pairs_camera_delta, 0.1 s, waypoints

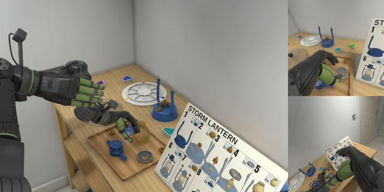R -171 -26 837, 31 10 95, 94 15 -32, 96, tips 15 -12 123, 21 106 124, 4 106 125, -13 107 122, -28 104 102. L -41 147 1164, 54 80 25, -38 50 -78, 40, tips 15 -19 124, 24 -74 126, 6 -75 125, -10 -40 66, -21 -39 59. Base. Camera 870, -2 -85 -53

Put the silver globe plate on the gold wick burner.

R: position x=+6 y=-2 z=+6 rotation rx=-0.3 ry=-0.2 rz=+0.2 thumb thumb_x=+0 thumb_y=+0 thumb_z=+0 | L: position x=+4 y=+1 z=+5 rotation rx=-0.3 ry=-0.2 rz=+0.3 grip=+1 thumb thumb_x=+0 thumb_y=+0 thumb_z=+0 index index_x=+0 index_y=+0 index_z=+0 middle middle_x=+0 middle_y=+0 middle_z=+0 ring ring_x=+0 ring_y=+0 ring_z=+0 little little_x=+0 little_y=+0 little_z=+0 | base forward=-2 left=-2 turn_left=+0.4
